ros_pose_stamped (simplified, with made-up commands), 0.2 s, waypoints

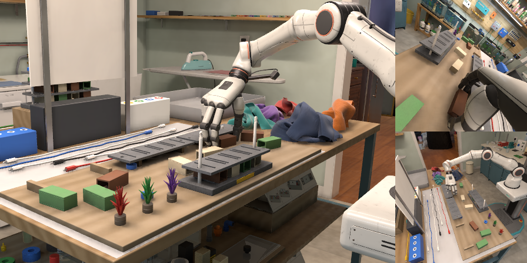R 697 -187 887, 1 0 -100, 11 99 0, 90, tips 21 11 177, 34 122 178, 9 122 178, -14 57 94, -30 55 85. Base. Camera -74 975 1233, 59 -78 -23, -79 -61 3
pose: {position: {x: 0.6965, y: -0.1870, z: 0.8867}, orientation: {x: 0.057, y: 0.998, z: 0.000, w: 0.003}}
gripper: {position: 0.0901}
thumb: {thumb_x: 0.0212, thumb_y: 0.0108, thumb_z: 0.1768}
index: {index_x: 0.0340, index_y: 0.1224, index_z: 0.1783}
middle: {middle_x: 0.0091, middle_y: 0.1220, middle_z: 0.1781}
ring: {ring_x: -0.0137, ring_y: 0.0572, ring_z: 0.0942}
little: {little_x: -0.0299, little_y: 0.0554, little_z: 0.0849}
base: {forward: 0.0000, left: 0.0000, turn_left: 0.000}

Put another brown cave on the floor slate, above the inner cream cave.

pose: {position: {x: 0.6968, y: -0.1872, z: 0.8870}, orientation: {x: 0.057, y: 0.998, z: 0.000, w: 0.003}}
gripper: {position: 0.0727}
thumb: {thumb_x: 0.0212, thumb_y: 0.0205, thumb_z: 0.1768}
index: {index_x: 0.0340, index_y: 0.1126, index_z: 0.1782}
middle: {middle_x: 0.0091, middle_y: 0.1113, middle_z: 0.1781}
ring: {ring_x: -0.0137, ring_y: 0.0571, ring_z: 0.0941}
little: {little_x: -0.0301, little_y: 0.0554, little_z: 0.0854}
base: {forward: -0.0001, left: 0.0000, turn_left: 0.000}
